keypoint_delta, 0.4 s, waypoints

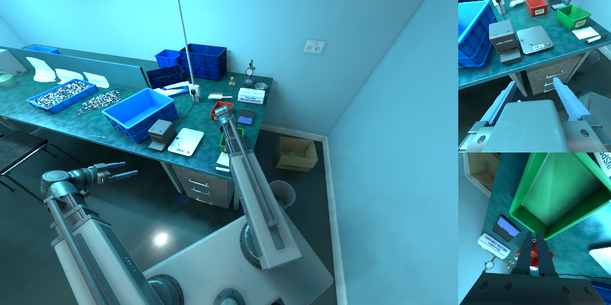R 8 655 726, 16 84 53, -90 34 -27, 10. L -472 609 388, 40 64 65, 85 0 -52, 80. Camera 762, 0 78 62, 100 0 0

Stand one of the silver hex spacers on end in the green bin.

R540502497483511489486493511 L500500500
